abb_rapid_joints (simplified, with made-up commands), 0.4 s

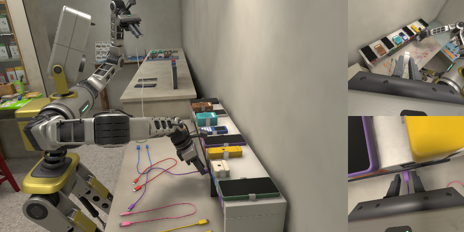R joints 105 31 -118 96 72 -56 72, 558 -131 62, 48 2 -88, 4 -100 0, 30. L joints 130 65 -52 82 121 -114 -1, 317 330 534, 51 -57 -65, -75 -67 -1, 15. Torso joints 336. Base. Camera 472 -953 610, -1 93 -37, 100 -1 -6
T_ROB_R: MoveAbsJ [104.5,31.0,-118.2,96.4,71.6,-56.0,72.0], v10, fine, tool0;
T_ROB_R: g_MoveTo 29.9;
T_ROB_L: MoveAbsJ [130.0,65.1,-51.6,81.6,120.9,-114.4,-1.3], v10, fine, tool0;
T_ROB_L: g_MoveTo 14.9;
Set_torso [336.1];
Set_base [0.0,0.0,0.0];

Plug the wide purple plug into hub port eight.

T_ROB_R: MoveAbsJ [105.8,31.8,-117.8,98.6,71.4,-57.2,72.8], v30, fine, tool0;
T_ROB_L: g_MoveTo 0.0;
Set_base [-0.2,0.0,0.0];
